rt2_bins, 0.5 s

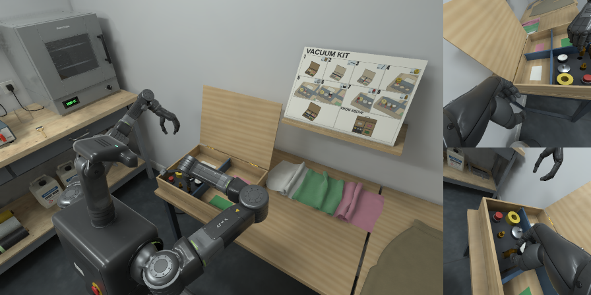R 457 86 86, 0 1 -100, 67 74 0, 0, tips 16 36 124, 17 58 125, 7 44 67, -10 42 60, -22 40 54. L 636 366 177, -15 -9 -98, -57 82 1, 31, tips 15 -23 124, 21 -70 125, 4 -70 125, -12 -70 121, -27 -72 109. Base. Camera -85 -551 903, 63 49 -60, 58 -81 -6

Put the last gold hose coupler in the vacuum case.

0 127 128 118 128 128 128 255 128 128 128 128 128 128 128 128 128 128 128 128 128 128 128 128 128 128 128 128 128 171 128 128 128 128 128 128 128 128 128 128 128 128 128 128 128 128 128 128
